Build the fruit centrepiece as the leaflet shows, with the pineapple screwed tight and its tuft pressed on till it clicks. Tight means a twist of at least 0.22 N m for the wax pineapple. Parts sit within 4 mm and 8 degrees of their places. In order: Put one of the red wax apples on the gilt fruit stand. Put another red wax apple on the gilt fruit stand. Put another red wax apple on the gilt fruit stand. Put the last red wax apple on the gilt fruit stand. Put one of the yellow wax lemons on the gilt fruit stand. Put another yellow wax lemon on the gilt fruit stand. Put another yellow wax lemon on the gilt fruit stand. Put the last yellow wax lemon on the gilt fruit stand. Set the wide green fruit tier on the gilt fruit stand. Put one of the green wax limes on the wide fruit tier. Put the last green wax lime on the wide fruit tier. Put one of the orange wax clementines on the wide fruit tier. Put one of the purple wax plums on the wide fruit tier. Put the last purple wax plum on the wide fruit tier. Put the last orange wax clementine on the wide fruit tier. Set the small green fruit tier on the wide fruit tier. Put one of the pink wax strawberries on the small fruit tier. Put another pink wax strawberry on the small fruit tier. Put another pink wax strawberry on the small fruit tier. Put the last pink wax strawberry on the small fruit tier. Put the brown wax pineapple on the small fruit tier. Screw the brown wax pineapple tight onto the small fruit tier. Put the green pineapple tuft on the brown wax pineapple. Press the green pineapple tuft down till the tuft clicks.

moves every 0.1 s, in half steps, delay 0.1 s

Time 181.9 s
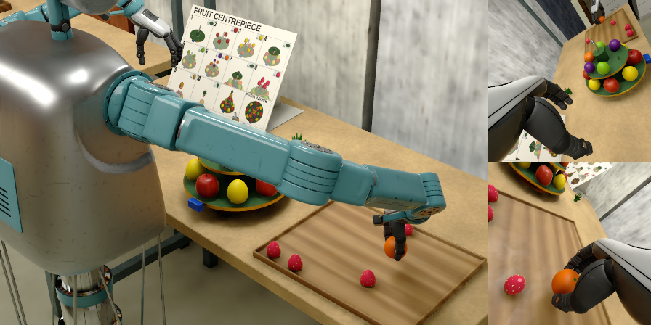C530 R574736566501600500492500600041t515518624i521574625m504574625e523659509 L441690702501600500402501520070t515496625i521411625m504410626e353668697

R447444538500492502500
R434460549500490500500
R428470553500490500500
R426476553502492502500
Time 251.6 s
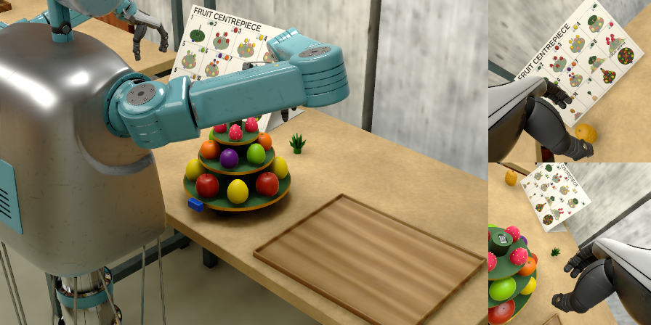C530 R522697640500600500519500598042t515518624i521575626m504575625e531634546 L429706755500600500428500430075t515498624i521409625m505408625e354673697

R524508474500464500500 L499534540500474500500
R524508474500464500500 L501536540500476500500
R524508472500464500500 L503536540502476500500
R522508472498466500500 L501538538502476500500
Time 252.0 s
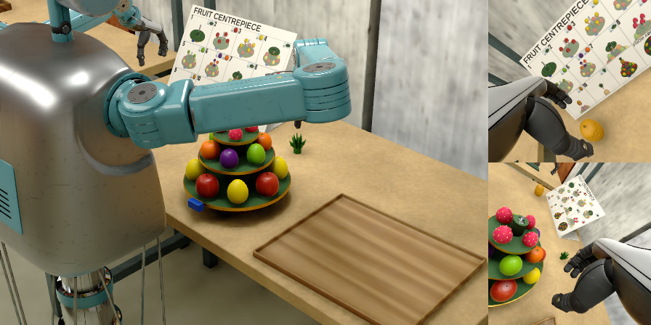C530 R528699633500600500489500599042t515518624i521575626m504575625e531640538 L429714764500600500444500417075t515498624i521409625m505408625e362676697

R522508472500466500500 L501540536502476500500
R522510472500464500500e501514490 L500542532500476500500
R522510472500464498500 L500546526500476500500
R522510474500464498500 L503552520502482500500
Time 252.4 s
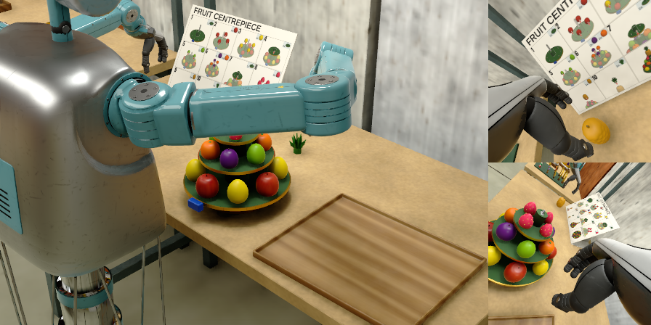C530 R533701627500600501465500594042t515518624i521575626m504575625e532643536 L429723771500600499460499408075t515498624i521409625m505408625e369678697

R522510474498464500500 L503560514
R524510474498464500500 L501560508
R524510474500464500500 L500558504500498500500
R522510472500464500500 L500554502
